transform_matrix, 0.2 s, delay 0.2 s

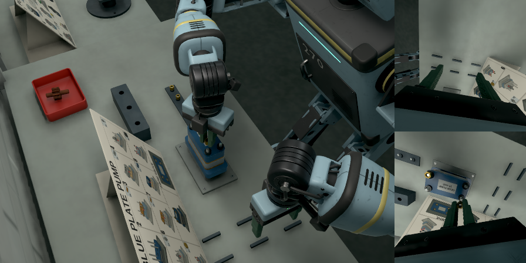R 495 58 176, 0 0 -100, -52 86 0, 12. L 473 325 198, 0 0 -100, 100 1 0, 78. Base. Camera 775 598 992, -26 -55 -79, -90 44 -1
right matrix: -0.855 -0.518 -0.004 0.495 -0.518 0.855 -0.002 0.058 0.004 0.000 -1.000 0.176; gripper: 0.012
left matrix: -0.011 1.000 -0.003 0.473 1.000 0.011 0.003 0.325 0.003 -0.003 -1.000 0.198; gripper: 0.078
base: 0.000 0.000 0.000

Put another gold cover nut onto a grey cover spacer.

right matrix: -0.523 -0.853 0.000 0.497 -0.853 0.523 0.001 0.061 -0.001 0.000 -1.000 0.158; gripper: 0.000
left matrix: -0.011 1.000 -0.002 0.473 1.000 0.011 0.003 0.324 0.003 -0.002 -1.000 0.198
